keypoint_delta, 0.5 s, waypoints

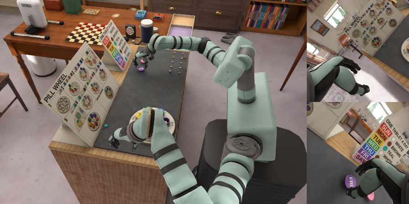R -66 836 1111, 0 100 0, -91 0 42, 47, tips 12 9 104, 18 69 105, 3 69 105. L -89 671 445, 1 100 0, 96 0 -29, 45, tips 13 -11 105, 18 -69 106, 3 -68 105. Camera 881, 1 72 70, 100 -1 0

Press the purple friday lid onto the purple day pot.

R500516500494500503506500497t500505500i500496500m501496500 L500500499495501502504500500t500501500i500500500m500500500
